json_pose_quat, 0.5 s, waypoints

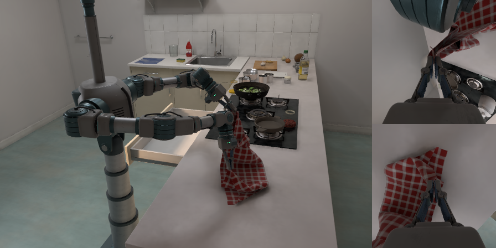R 584 44 1032, 21 -31 -93, -82 -57 0, 2. L 555 216 1237, 71 0 -70, -69 20 -70, 3. Base. Camera 823 -1125 1792, -32 85 -42, 94 34 -4
{"right": {"position": [0.584, 0.044, 1.032], "rotation": [0.090, 0.870, -0.454, 0.168], "gripper": 0.002}, "left": {"position": [0.555, 0.216, 1.237], "rotation": [0.300, -0.583, 0.715, -0.241], "gripper": 0.003}, "base": [0.000, 0.000, 0.000]}

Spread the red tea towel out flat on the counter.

{"right": {"position": [0.599, -0.023, 1.072], "rotation": [0.011, 0.884, -0.422, 0.200], "gripper": 0.005}, "left": {"position": [0.582, 0.230, 1.253], "rotation": [0.281, -0.656, 0.638, -0.291], "gripper": 0.005}, "base": [0.000, 0.000, -0.001]}
